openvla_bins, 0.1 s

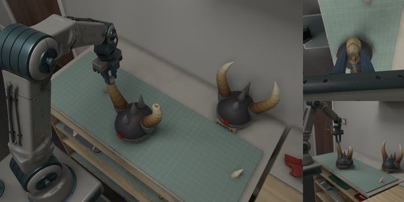R -161 -90 1028, -1 60 80, 59 -64 48, 28. Base. Camera 1042, 2 -60 -80

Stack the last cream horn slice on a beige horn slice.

128 129 129 128 128 128 43 128 128 128
